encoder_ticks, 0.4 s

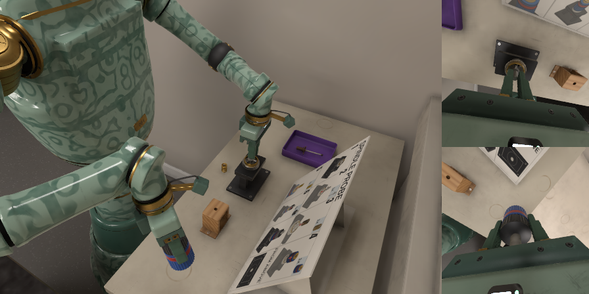R joints 58 65 -73 126 86 -98 -133, 394 -285 190, 25 -3 -97, 67 -72 20, 52. L joints 47 19 -56 90 93 -128 -88, 445 100 128, -1 0 -100, -14 -99 0, 11. Torso joints 467. Base. Camera 587 -573 755, -25 70 -67, 94 35 1
2710,2783,1222,3479,3032,938,530,52,2586,2260,1410,3077,3109,587,1046,11,467,0,0,2048

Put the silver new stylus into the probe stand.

2711,2784,1223,3481,3034,937,531,41,2582,2259,1410,3073,3104,591,1041,26,467,0,0,2048
